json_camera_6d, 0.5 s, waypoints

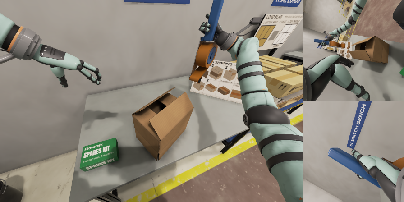R 200 -300 390, -85 -14 -50, -34 -57 75, 0, tips 55 80 66, 18 37 68, 4 35 61. L -217 -58 316, -9 49 87, -97 17 -20, 81, tips 13 8 104, 18 -84 106, 3 -88 105. Base. Head 0 33. Camera 566, 0 -75 -66
{"right": {"position": [0.200, -0.300, 0.390], "rotation": [0.390, -0.809, -0.439, -0.342, -0.570, 0.747], "gripper": 0.000, "thumb": [0.055, 0.080, 0.066], "index": [0.018, 0.037, 0.068], "middle": [0.004, 0.035, 0.061]}, "left": {"position": [-0.217, -0.058, 0.316], "rotation": [0.245, 0.854, -0.459, -0.966, 0.172, -0.195], "gripper": 0.081, "thumb": [0.013, 0.008, 0.104], "index": [0.018, -0.084, 0.106], "middle": [0.003, -0.088, 0.105]}, "base": [0.000, 0.000, 0.000], "head": [0.000, 0.574]}

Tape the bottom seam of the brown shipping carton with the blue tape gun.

{"right": {"position": [0.194, -0.287, 0.412], "rotation": [0.420, -0.783, -0.460, -0.343, -0.606, 0.718], "gripper": 0.000, "thumb": [0.054, 0.080, 0.067], "index": [0.018, 0.035, 0.063], "middle": [0.004, 0.036, 0.056]}, "left": {"position": [-0.040, -0.019, 0.382], "rotation": [-0.114, 0.900, -0.421, -0.992, -0.078, 0.102], "gripper": 0.081, "thumb": [0.013, 0.009, 0.103], "index": [0.018, -0.087, 0.105], "middle": [0.003, -0.088, 0.105]}, "base": [0.000, 0.000, 0.000], "head": [0.002, 0.574]}
